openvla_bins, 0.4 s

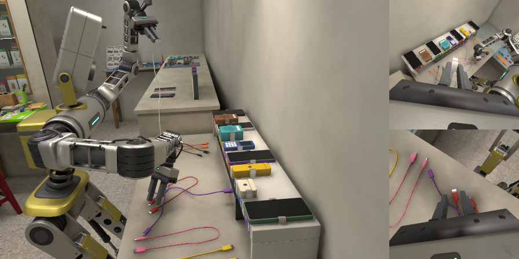R -137 237 958, -27 96 -3, -75 -20 63, 30. L -169 -393 1223, 56 78 -29, -73 30 -61, 15. Base. Camera 610, -6 -93 -37

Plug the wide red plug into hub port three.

129 144 134 128 129 130 60 128 128 128 128 128 128 0 128 128 128
